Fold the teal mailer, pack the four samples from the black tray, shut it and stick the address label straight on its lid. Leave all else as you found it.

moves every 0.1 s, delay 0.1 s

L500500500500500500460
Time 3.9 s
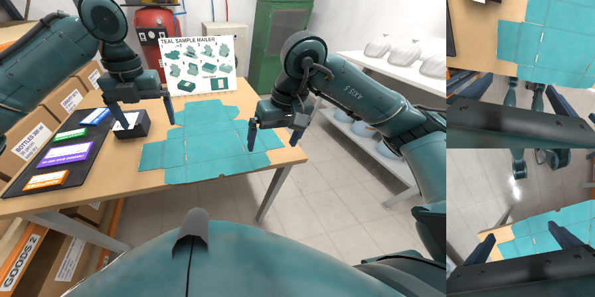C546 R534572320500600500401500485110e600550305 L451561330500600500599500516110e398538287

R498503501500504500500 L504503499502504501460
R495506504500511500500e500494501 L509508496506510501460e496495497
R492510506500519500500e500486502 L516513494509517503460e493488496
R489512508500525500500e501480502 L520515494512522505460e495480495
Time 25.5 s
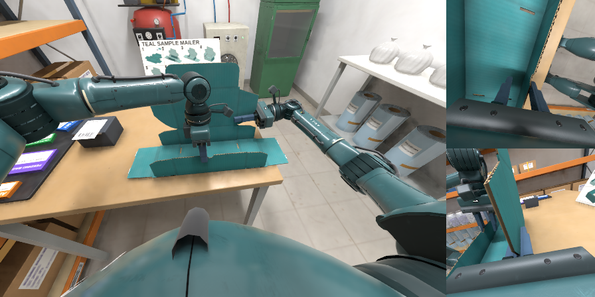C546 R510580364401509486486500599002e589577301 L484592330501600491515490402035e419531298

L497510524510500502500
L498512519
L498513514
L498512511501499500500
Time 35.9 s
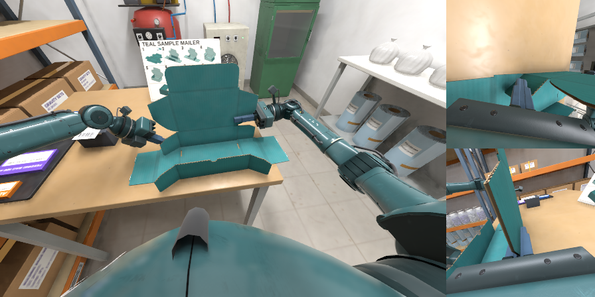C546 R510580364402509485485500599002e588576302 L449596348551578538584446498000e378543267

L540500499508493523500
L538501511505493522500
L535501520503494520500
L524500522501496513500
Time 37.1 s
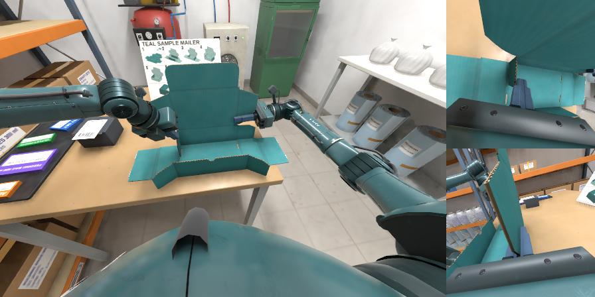C546 R510580364401509485485500599002e588577301 L461582340521588543597475504000e387525276

L497499451479499518500e518478511
L498497451479499518500e521478512
L499496454480499517500e521481512
L499497463483499514500
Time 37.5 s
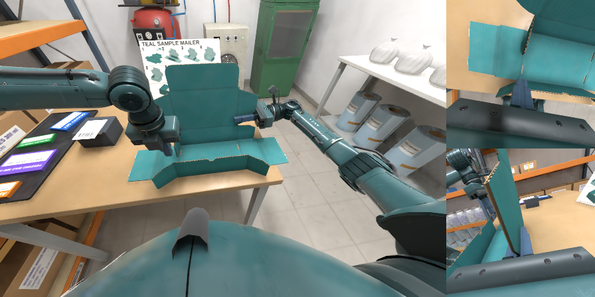C546 R510580364401508485485500599002e588577301 L460581318495599513599504510000e395515281

L498497475488499509500
L498499487493499505500
hold
hold
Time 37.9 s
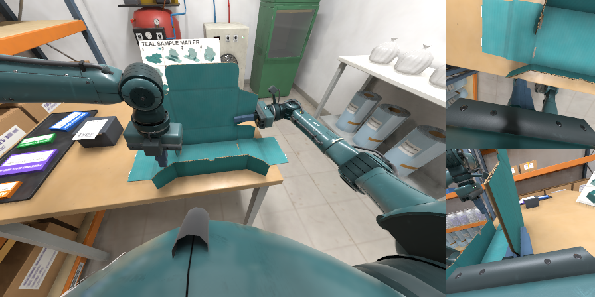C546 R510580364401508485485500599002e588577301 L460581311486599502599514510000e398513283

L501501498500500500500
L502505489500498500500
L503511480500496500500
L502525481500496500500
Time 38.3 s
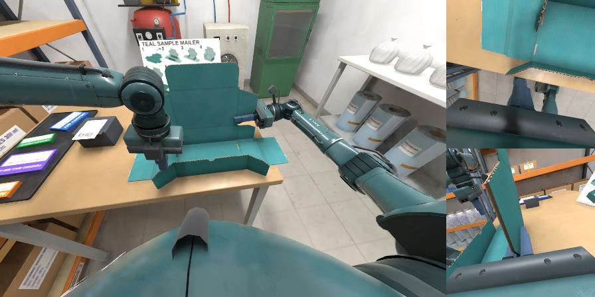C546 R510580364401508485485500599002e588577301 L460583307486599502598514513000e398514283

L501538486500497500500
L501547493e504520510
L499546499500500499500e502521508
L485530510504501494500e482517490
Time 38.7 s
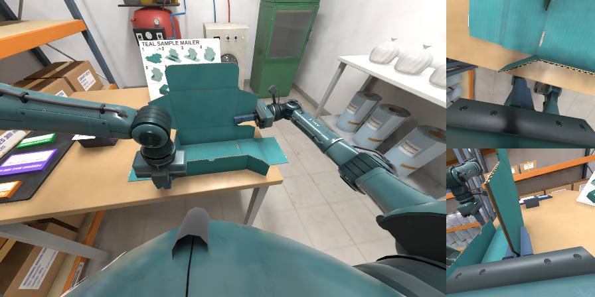C546 R510580364401508485485500599002e588577301 L461598303486599501598514515000e399519285

L471511522508501488500e459512468
L471499533509501482500e454511459
L482494541507501479500e466513466
L498491546504501480500
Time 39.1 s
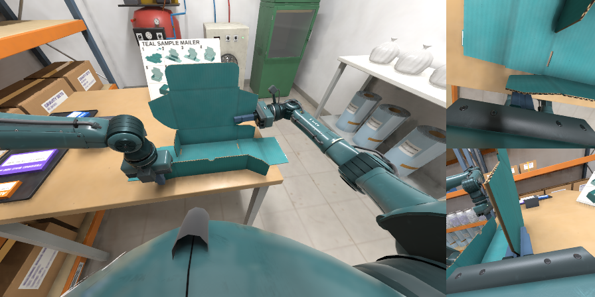C546 R510580364401509486486500599002e588577301 L451602313505599511599493514000e387525276

L513491545499501484500
L530492535493501490500
L542495520487501494500
L547500503484502497500e538503535
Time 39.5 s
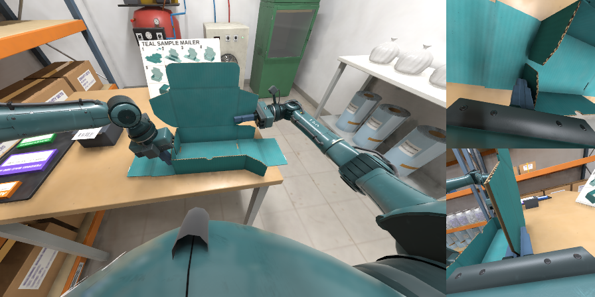C546 R510580364401508486486500599002e588577301 L461599329525597502596474515000e390530281

L545504490485502499500
L533505483490501501500
L519502484
L499496500500500500500
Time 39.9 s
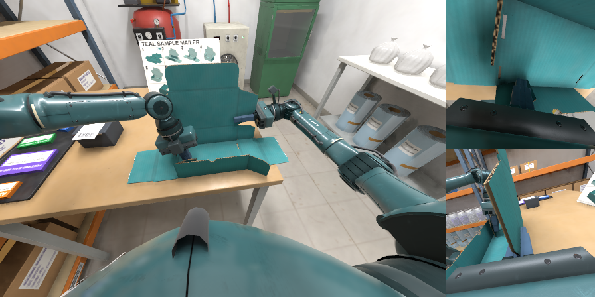C546 R510580364401508485485500599002e588577301 L475600324525596487596477517000e401531289

L483488517503500498500
L476476521506499498500
L480466515507499499500
L489458508505499500500e492478490
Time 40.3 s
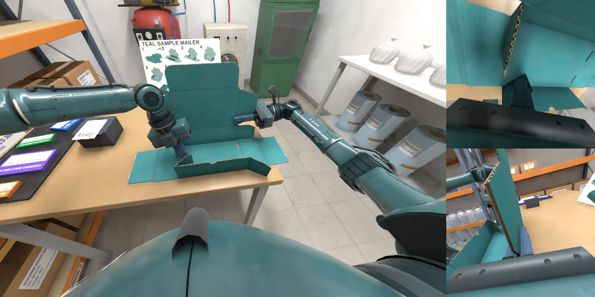C546 R510580364401508485485500599002e588577301 L468593330527596493595474516000e397530287

L498459500502500501500e499476494
L510474482502500504500
L520493465504500506500
L524502456505499507500
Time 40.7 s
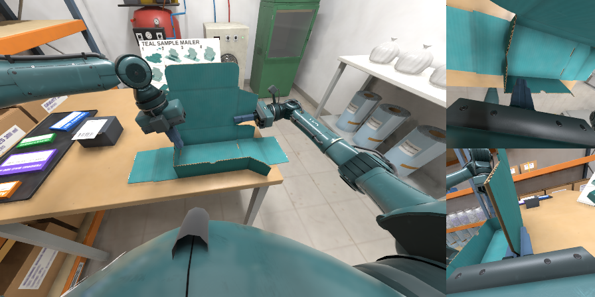C546 R510580364401508485485500599002e588577301 L470580324523597499596478515000e396519283

L522502457505499507500
L518501464504499506500e512483503
L512502475502500504500e511486503
L506502487501500502500e506493502
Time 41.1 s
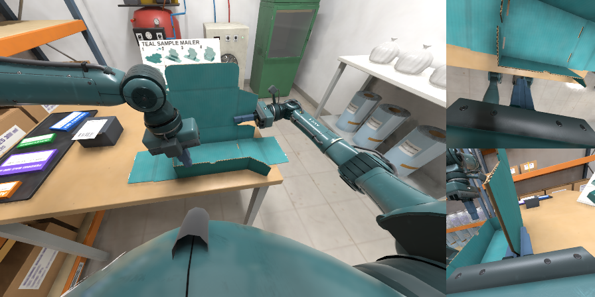C546 R510580364401508485485500599002e588577301 L478581309514599505598485515000e400513284

hold
L500500500
hold
L497500502500500499500
L479500509502500493500
